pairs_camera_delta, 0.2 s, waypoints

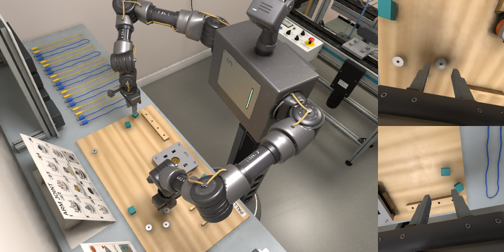R -273 -83 1434, -7 61 79, -61 -65 45, 42. L -92 332 1243, -7 62 79, 79 -44 42, 45. Base. Camera 1250, 7 -62 -79

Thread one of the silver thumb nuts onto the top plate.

R: position x=+0 y=+0 z=+0 rotation rx=+0.0 ry=+0.0 rz=+0.0 | L: position x=+0 y=+0 z=+0 | base forward=+0 left=+0 turn_left=+0.0
